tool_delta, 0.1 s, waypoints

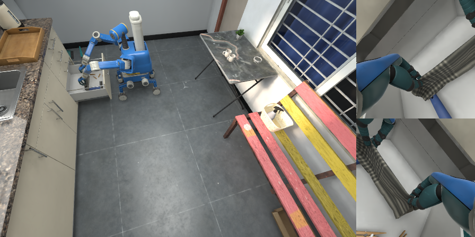R -1172 1580 1679, 0 100 0, -85 0 -53, 0, tips 17 37 125, 21 51 126, 4 47 126. L -1117 1580 1483, 0 100 0, 96 0 27, 0, tips 14 -36 125, 21 -51 126, 4 -51 126. Base. Camera 1683, 5 84 54, 100 -6 0

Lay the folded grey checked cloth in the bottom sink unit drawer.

R496521521500500501500t499511496i500494497m501498498 L498478521500500501501t502488496i499507497m500504498 B500500500
